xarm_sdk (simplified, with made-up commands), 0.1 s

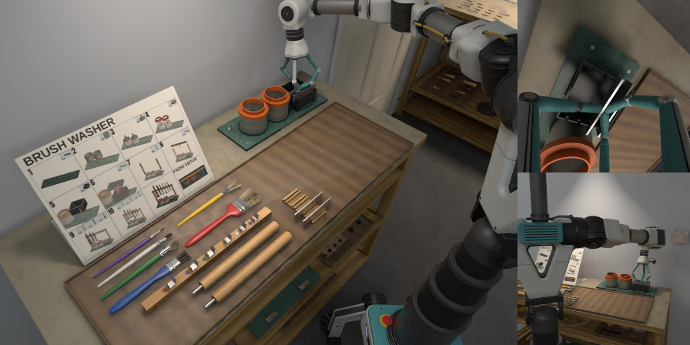R 393 -680 52, -17 18 -97, -68 69 25, 1, tips 0 -8 166, 5 4 166, -4 4 166. Base. Camera 532 498 851, 0 -70 -72, -100 -2 2
arm.set_servo_cartesian([392.9, -679.9, 51.5, 165.7, 0.4, -135.5])
arm.set_gripper_position(4)
arm.move_thumb(0.0, -8.1, 165.8)
arm.move_index(5.1, 4.0, 166.0)
arm.move_middle(-4.1, 4.0, 166.4)
base.move(0.0, 0.0, 0.0)

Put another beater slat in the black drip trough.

arm.set_servo_cartesian([392.3, -680.4, 49.4, 165.6, 0.4, -135.5])
arm.set_gripper_position(0)
arm.move_thumb(0.0, -7.1, 165.8)
arm.move_index(4.1, 4.0, 166.0)
arm.move_middle(-3.0, 4.0, 166.4)
